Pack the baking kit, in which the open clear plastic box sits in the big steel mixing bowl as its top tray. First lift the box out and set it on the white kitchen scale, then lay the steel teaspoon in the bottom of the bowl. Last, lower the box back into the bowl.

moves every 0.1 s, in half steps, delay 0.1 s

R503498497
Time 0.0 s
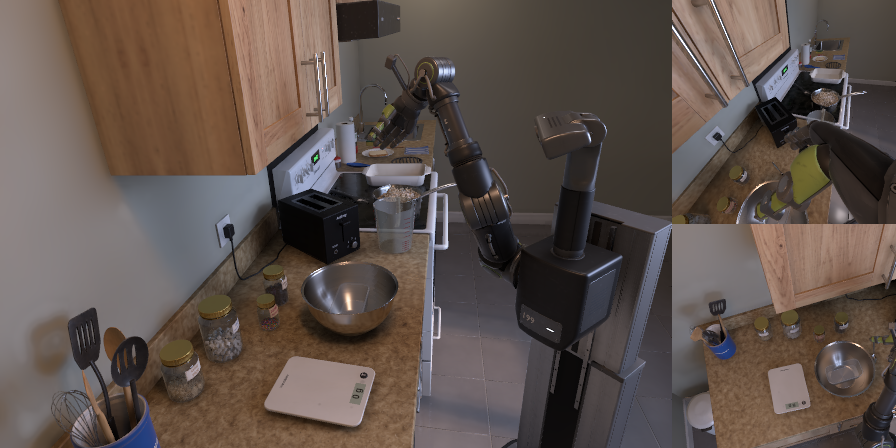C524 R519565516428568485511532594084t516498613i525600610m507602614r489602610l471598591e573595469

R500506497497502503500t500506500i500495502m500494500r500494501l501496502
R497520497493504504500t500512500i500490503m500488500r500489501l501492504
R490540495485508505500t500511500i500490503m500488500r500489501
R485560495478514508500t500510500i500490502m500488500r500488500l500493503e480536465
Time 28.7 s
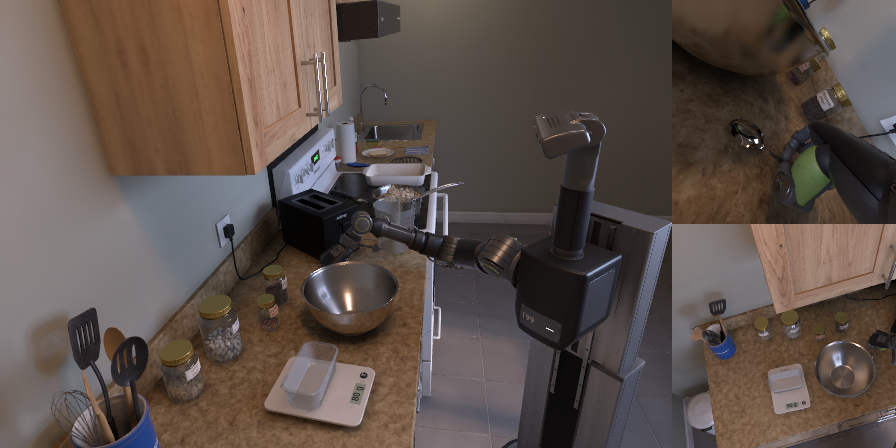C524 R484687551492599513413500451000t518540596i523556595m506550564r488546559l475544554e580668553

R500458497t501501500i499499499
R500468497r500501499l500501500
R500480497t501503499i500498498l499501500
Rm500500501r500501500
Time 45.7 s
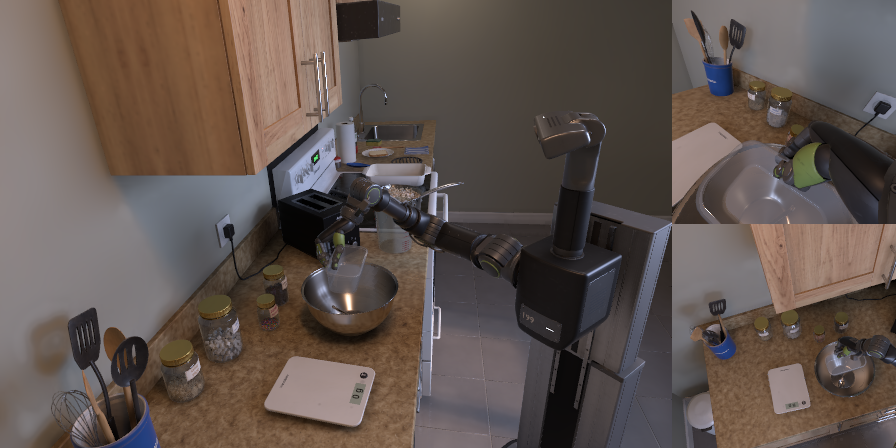C524 R486642496503588452401508509000t516542612i524557611m506556613r489555611l472556598e563648550

R502500499
hold
R502502499t505522490r500495498
hold
hold
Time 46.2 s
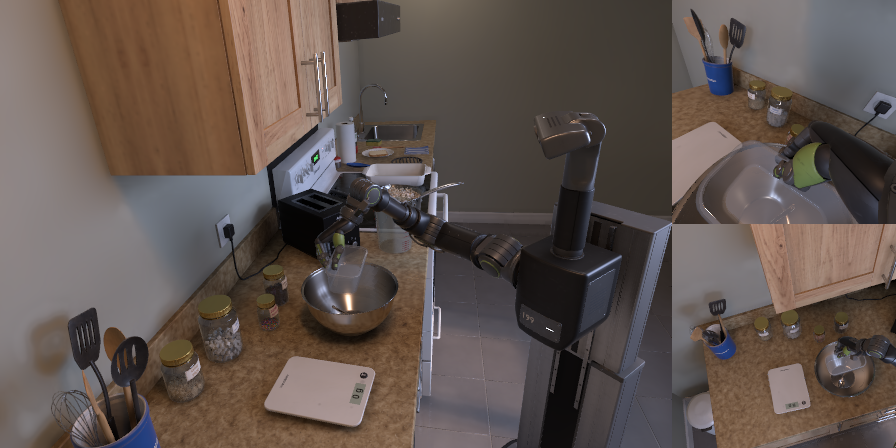C524 R486643496504588453401509509000t516542612i524557611m506556613r489554611l472556598e563649550

hold
R502510499499500496500
R502526499496500490500
R503552497495502485500
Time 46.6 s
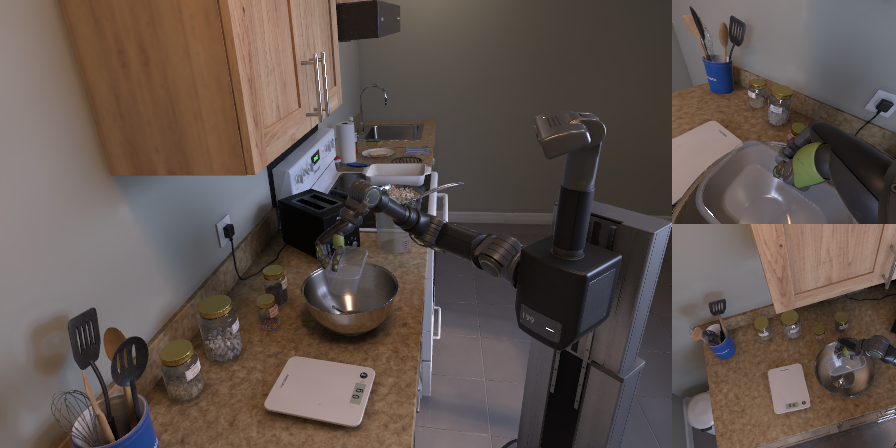C524 R486644496505588452401511508000t516542612i524557611m506556613r489554611l472556598e563649550

R504568499496502483500
R504578499497502487500
R502580499498500491500
R502574499
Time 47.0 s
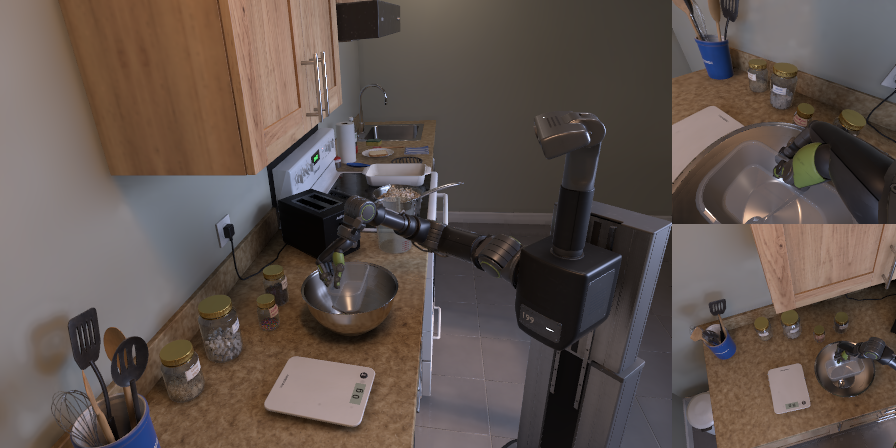C524 R487661496514585449403522509000t516542612i524557611m506556613r489554611l472556598e566655551

R502564499e519518507
R503544497
R503530500
R503518500
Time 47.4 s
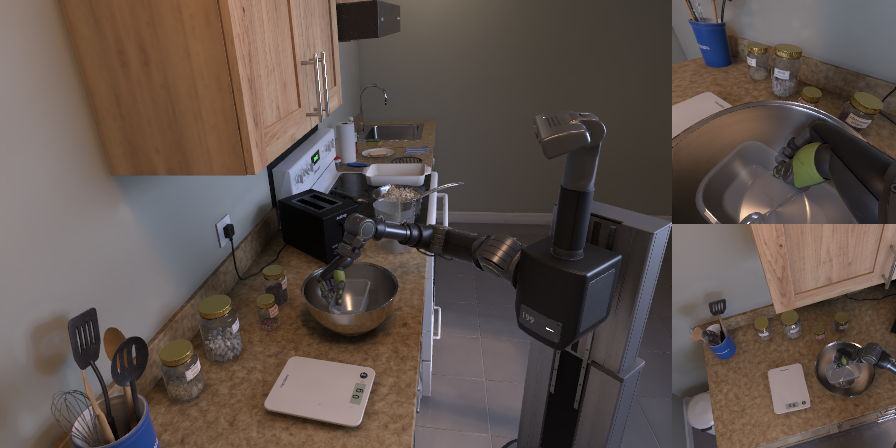C524 R487672496515585449403522509000t516542612i524557611m506556613r489554611l472556598e570658552

R502510499
R500504497
hold
Rt503521490
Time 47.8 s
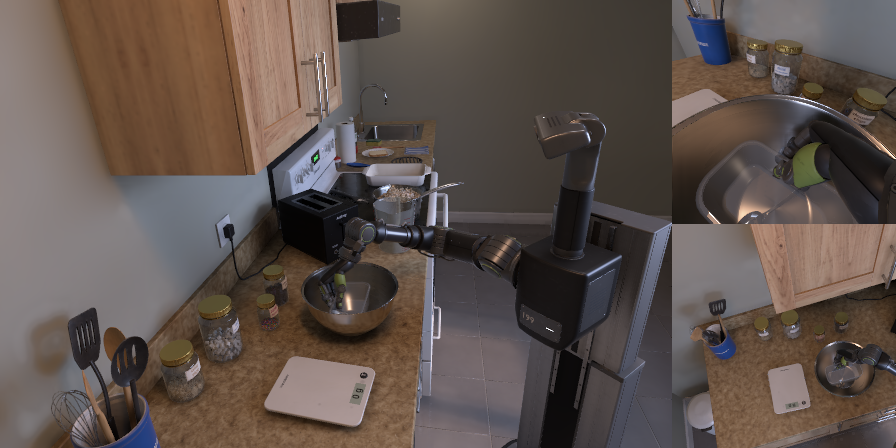C524 R487673496515585449403522509000t516542612i524557611m506556613r489554611l472556598e570659552

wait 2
Rt502511496i500495498m500498499r500498499
Rt501500500i500501500m500499500r500499500
Rt500499500m500501500r500501500l500501500
R502500499t500499499i500502500m500502500r500503500l500502500
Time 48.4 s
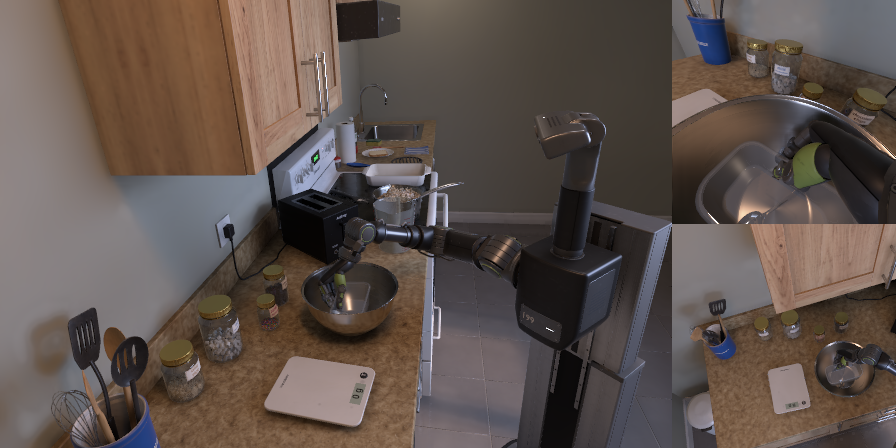C524 R487673496515585449403522509000t516540613i524558612m507556613r489554611l472556598e570658552

Rt500500499i500503501m500503500r500502500l500503501
Rt500499499i500504501m500504500r500504500l500504501
Rt500494500i500510502m500508501r500509500l500509501
Ri501508502l500506500
